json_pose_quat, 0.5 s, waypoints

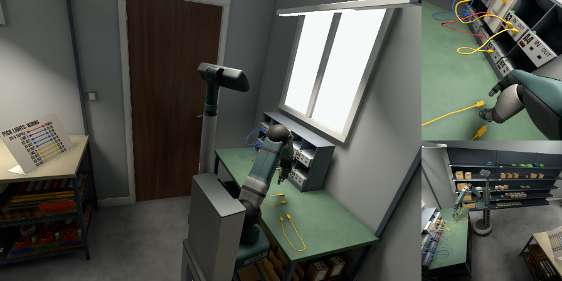R 556 293 125, -11 4 -99, 92 37 -8, 21, tips 15 21 125, 15 73 126, 7 43 74. Base. Camera -455 -565 918, 44 80 -41, 89 -44 10
{"arm": {"position": [0.556, 0.293, 0.125], "rotation": [0.056, -0.560, -0.826, 0.013], "gripper": 0.021, "thumb": [0.015, 0.021, 0.125], "index": [0.015, 0.073, 0.126], "middle": [0.007, 0.043, 0.074]}, "base": [0.000, 0.000, 0.000]}

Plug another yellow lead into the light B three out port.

{"arm": {"position": [0.543, 0.301, 0.120], "rotation": [-0.202, -0.286, -0.937, 0.007], "index": [0.015, 0.072, 0.126], "middle": [0.006, 0.044, 0.073]}}
